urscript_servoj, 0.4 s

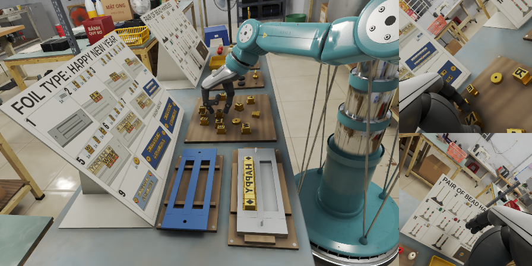R joints 42 8 -35 118 8 -114 38, 464 -89 320, 0 0 -100, 100 0 0, 96, tips 15 -12 123, 21 106 124, 4 106 125. L joints 3 30 -32 103 -5 -61 54, 402 239 26, 0 0 -100, -98 -20 0, 14, tips 15 -26 124, 15 -68 126, 7 -43 74. Torso joints 425. Base. Camera 170 821 379, 38 -73 -56, -92 -38 -13
servoj([0.7254, 0.1370, -0.6080, 2.0557, 0.1416, -1.9967, 0.6677]) # right
rq_move(0) # right
set_thumb([0.015, -0.012, 0.123]) # right
set_index([0.021, 0.106, 0.124]) # right
set_middle([0.004, 0.106, 0.125]) # right
servoj([0.0438, 0.5187, -0.5603, 1.7901, -0.0839, -1.0694, 0.9452]) # left
rq_move(218) # left
set_thumb([0.015, -0.026, 0.124]) # left
set_index([0.015, -0.068, 0.126]) # left
set_middle([0.007, -0.043, 0.074]) # left
set_torso([0.425])
set_base([0.000, 0.000, 0.0000])

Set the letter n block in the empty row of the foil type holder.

servoj([0.0415, 0.5126, -0.5624, 1.7714, -0.0924, -1.0522, 0.9492]) # left
rq_move(217) # left
set_middle([0.006, -0.044, 0.074]) # left
set_base([0.000, 0.000, 0.0001])
